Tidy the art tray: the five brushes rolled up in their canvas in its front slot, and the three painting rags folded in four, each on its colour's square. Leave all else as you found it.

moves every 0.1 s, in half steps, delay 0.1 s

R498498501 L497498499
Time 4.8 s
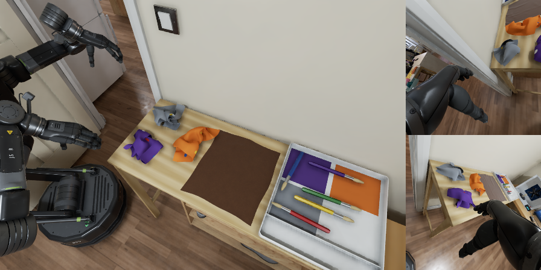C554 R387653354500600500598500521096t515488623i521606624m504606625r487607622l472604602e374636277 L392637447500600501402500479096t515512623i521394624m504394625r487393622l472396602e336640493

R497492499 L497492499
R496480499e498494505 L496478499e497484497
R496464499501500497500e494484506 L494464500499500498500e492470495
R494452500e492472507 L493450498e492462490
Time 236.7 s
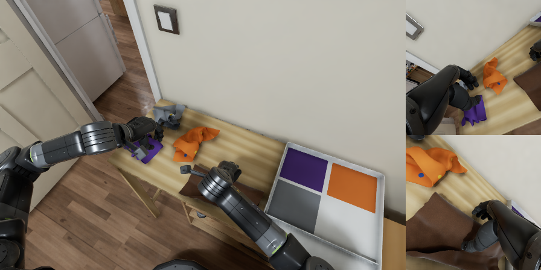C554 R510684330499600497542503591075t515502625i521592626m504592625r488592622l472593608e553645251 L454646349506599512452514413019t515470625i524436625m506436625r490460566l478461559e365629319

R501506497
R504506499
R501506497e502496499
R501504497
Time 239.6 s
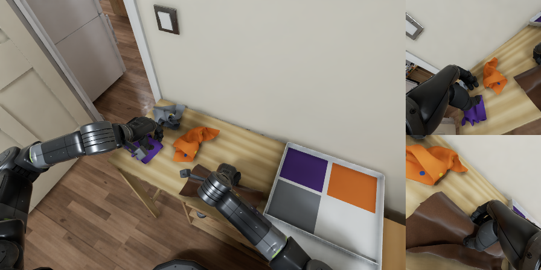C554 R509686330499600499542501591038t515512624i521565626m504565625r488563622l472557609e554646250 L454646349506599512452514413019t515470625i524436625m506436625r490460566l478461559e365629319

Ri500493500m500495500r500493499l500495500
Ri500498499m500494500r500493499l500495500
Rt500506500m500494500l500496500
Rm500494499r500494499
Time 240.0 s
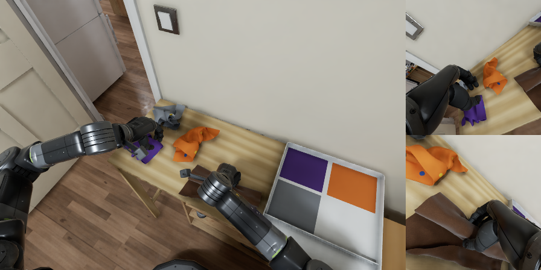C554 R509686330499600499542501591038t515508624i521562626m504560626r487558622l472551609e554646250 L454646349506599512452514413019t515470625i524436625m506436625r490460566l478461559e365629319

Rt501510500i499495500m500498499r500496499l501505500
Rt501515499i499493499m500497498
hold
Rt501516499i500493498m500496498l500501500
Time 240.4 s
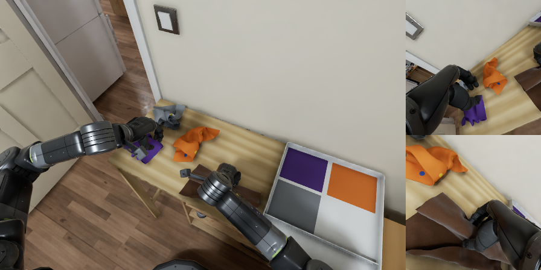C554 R509686330499600499542501591037t515508624i521561626m504559626r487556622l473554609e554646250 L454646349506599512452514413019t515470625i524436625m506436625r490460566l478461559e365629319

hold
Ri500492498
hold
hold
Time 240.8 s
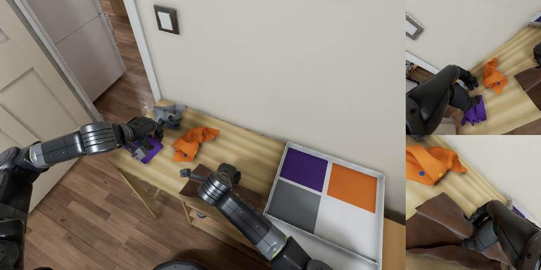C554 R509686330499600499542501591036t515509624i521561626m504559626r487555622l473554609e554646250 L454646349506599512452514413019t515470625i524436625m506436625r490460566l478461559e365629319

Rl500499500
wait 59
R501500496
R501496496
R501492497
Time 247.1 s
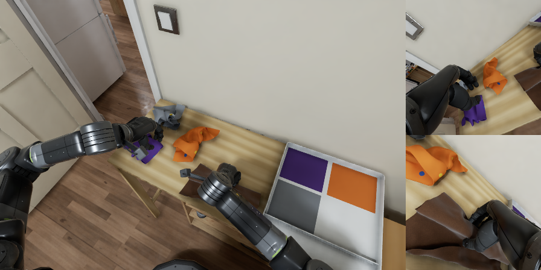C554 R509686330499600499542501591036t515509624i521561626m504559626r487554622l473553609e554646250 L454646349506599512452514413019t515470625i524436625m506436625r490460566l478461559e365629319

R501490497t500515499
R501490497i500491498m500496499
R501490497t500511499m500496499l500499500
R501490497t500511499i500493499l500498500
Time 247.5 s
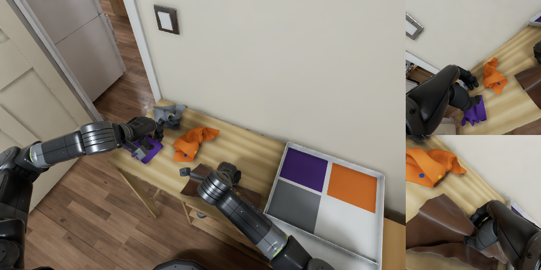C554 R509684330500600499542501591027t515515624i521558626m504557625r487554622l473553609e554645250 L454646349506599512452514413019t515470625i524436625m506436625r490460566l478461559e365629319

R501488497t500513499i499493498m500495499
R501486497t500515498i499492497l500498500
R501484497t500517498i499490497m501494499l500498500
R501486497t500518497m501493498r501498499l500498500
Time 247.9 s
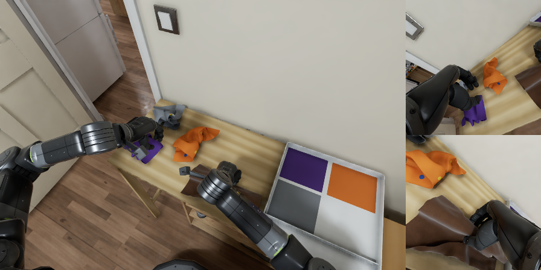C554 R509682330499600499542501591026t515515625i521557626m503556626r487554622l472551609e554645251 L454646349506599512452514413019t515470625i524436625m506436625r490460566l478461559e365629319

R501488497i499490497l500498500
Rt501518497i499489497m500493497
Rr500499500
R499496498m500493497
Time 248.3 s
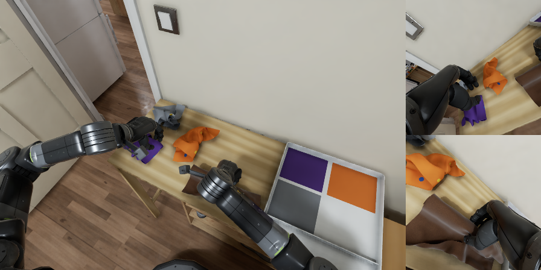C554 R509680330499600499542501591023t515517624i521556626m504555626r488554621l472549609e554644251 L454646349506599512452514413019t515470625i524436625m506436625r490460566l478461559e365629319

Rt501518497i499489496
R501498497
Rt501519497i499489496m501493497r500498499
hold
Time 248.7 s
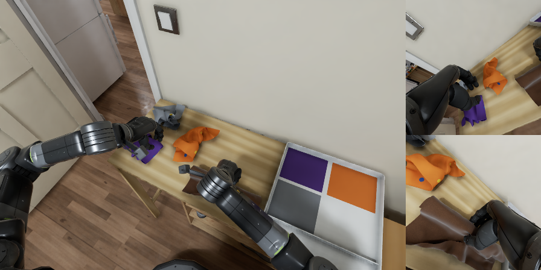C554 R509680330499600499542501591023t515517625i521555627m503554626r488554622l472549609e554644251 L454646349506599512452514413019t515470625i524436625m506436625r490460566l478461559e365629319

hold
hold
Ri499489496m501493497
hold
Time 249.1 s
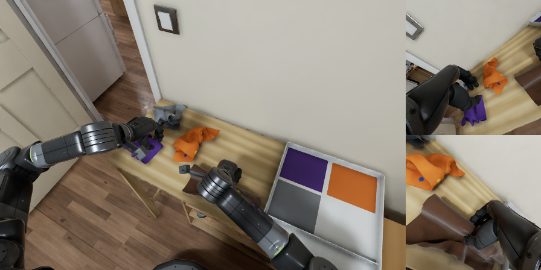C554 R509680330499600499542501591023t516517625i521555627m504554626r487553621l472549609e554644251 L454646349506599512452514413019t515470625i524436625m506436625r490460566l478461559e365629319

hold
hold
hold
hold
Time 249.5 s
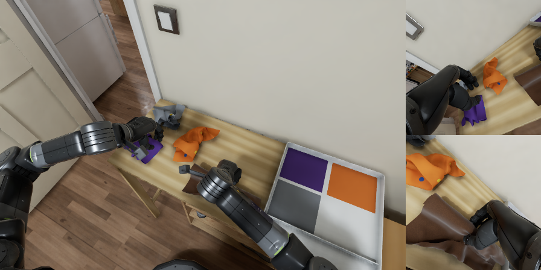C554 R509680330499600499542501591023t516517625i521555627m504554626r487553621l472549609e554644251 L454646349506599512452514413019t515470625i524436625m506436625r490460566l478461559e365629319

hold
hold
hold
Ri500488496
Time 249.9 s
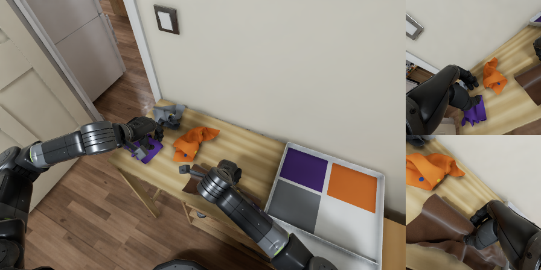C554 R509680330500600499542501591022t517517625i521555627m504554626r487553621l472549609e554644251 L454646349506599512452514413019t515470625i524436625m506436625r490460566l478461559e365629319

hold
hold
hold
hold
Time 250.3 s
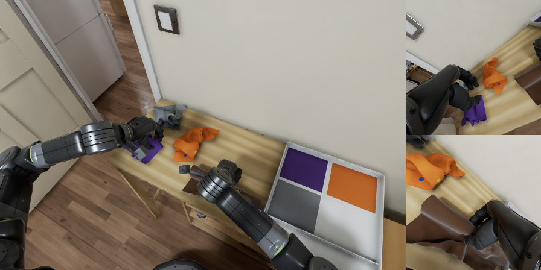C554 R509680330499600499542501591023t517516625i522554627m504554626r487553621l472549609e554644251 L454646349506599512452514413019t515470625i524436625m506436625r490460566l478461559e365629319

hold
hold
Rt499520497m500492497
hold
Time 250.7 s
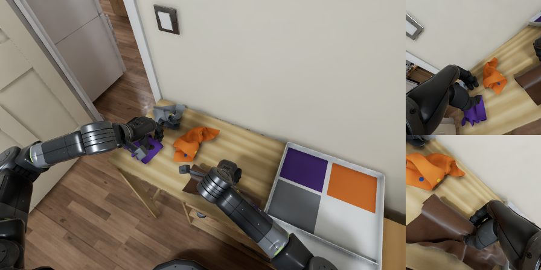C554 R509680330500600499542501591023t517516625i522554627m504554626r487553621l472549609e554644251 L454646349506599512452514413019t515470625i524436625m506436625r490460566l478461559e365629319

hold
Rt500521497i498488496
hold
hold
